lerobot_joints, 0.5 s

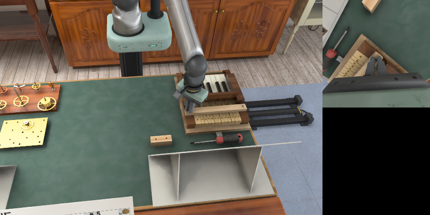R joints -24 44 -3 89 3 47 64, 576 217 72, 0 0 -100, -70 -71 0, 8. Torso joints 495. Base. Camera 1243 6 891, -64 9 -76, 12 99 2
{"j1.pos": -24.4, "j2.pos": 43.8, "j3.pos": -3.4, "j4.pos": 89.3, "j5.pos": 3.2, "j6.pos": 47.1, "j7.pos": 64.2, "grip.pos": 7, "t1.pos": 495.1, "forward.pos": 0.0, "left.pos": 0.0, "turn_left.pos": 0.0}

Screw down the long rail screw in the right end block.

{"j1.pos": -34.5, "j2.pos": 45.2, "j3.pos": -18.3, "j4.pos": 89.2, "j5.pos": 17.3, "j6.pos": 48.7, "j7.pos": 120.8, "grip.pos": 0, "t1.pos": 494.8, "forward.pos": 0.0, "left.pos": 0.0, "turn_left.pos": 0.0}
